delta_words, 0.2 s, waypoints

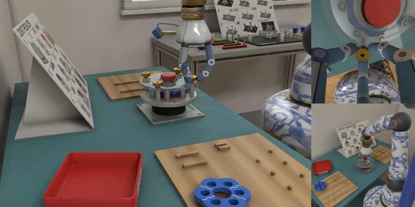R 89 248 845, 0 100 0, 58 0 81, 21, tips 0 -19 146, 15 8 146, -17 9 146. Base. Camera 361, -1 36 93, 100 3 0

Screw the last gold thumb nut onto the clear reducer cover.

R right 1 up 1 near 1 ccw 4 open 2t500499500i501501500m499501500
